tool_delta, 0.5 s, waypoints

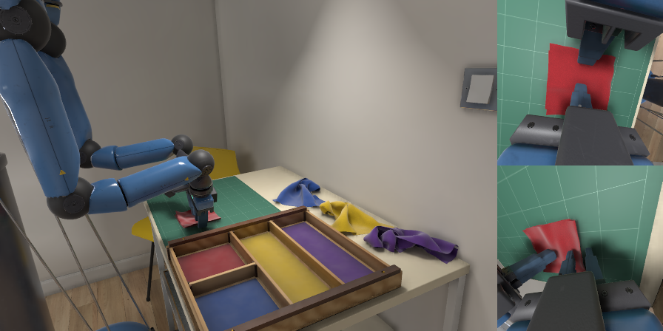R -179 473 946, -14 93 34, 38 36 -85, 22. L -209 474 1016, 14 94 -31, -92 0 -40, 0. Base. Camera 1286, -2 31 95, 100 7 0

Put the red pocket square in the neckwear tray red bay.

R500490504502499500500 L500500500 B500500500
